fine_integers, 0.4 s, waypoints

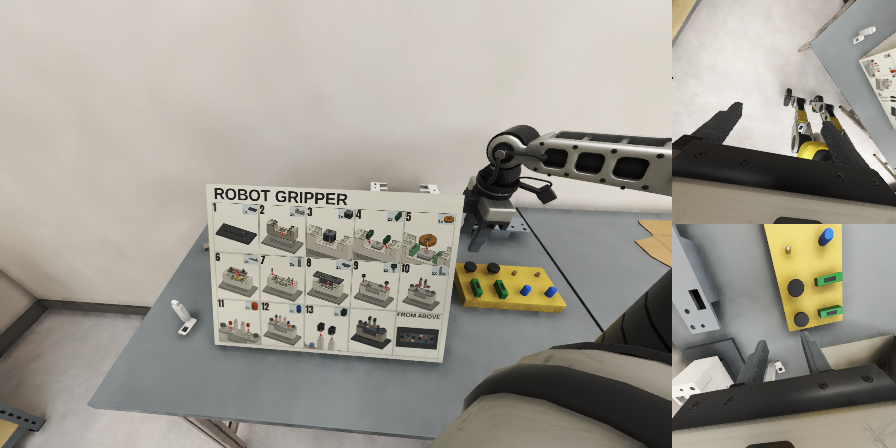R 315 -511 104, 1 0 -100, -81 59 -1, 46. L 299 300 362, 0 0 -100, 0 -100 0, 110. Base. Head -31 41. Camera 112 -44 508, 64 -39 -66, -52 -85 0
31482,-51098,10353,-14199,27976,-92,4570,29909,30029,36224,31402,-3,-9,11000,0,0,0,-5489,7198

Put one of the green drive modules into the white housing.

21928,-50715,7147,-14180,27977,38,4570,29904,30028,36226,31405,-8,6,11000,-1,-3,-3,-5486,7197
